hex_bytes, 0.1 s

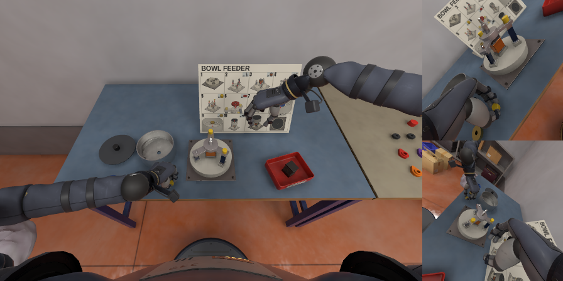R 163 462 400, -1 100 0, -99 -1 17, 31, tips 15 24 125, 23 70 125, 7 70 125, -10 40 66, -21 39 59. L -153 651 264, 0 100 0, -34 0 -94, 9, tips 16 -32 124, 24 -56 125, 6 -56 125, -9 -40 59, -21 -40 54. Base. Head 0 55. Camera 679, 0 82 57, 100 0 0

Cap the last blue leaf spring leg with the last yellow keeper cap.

800800800800800800AE780080080080080080080080080080080080080080080083679C72E800800800FFF800800800800800800800800800800800800800800800800800800800800
